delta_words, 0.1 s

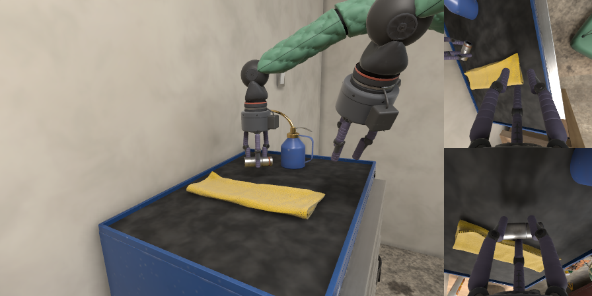R 89 233 754, 0 100 0, 88 0 48, 41. L 231 146 509, -4 88 48, 90 24 -36, 36. Camera 289, -1 24 97, 100 6 0

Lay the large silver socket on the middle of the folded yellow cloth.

R left 16 up 19 near 63 cw 11 close 21 L right 0
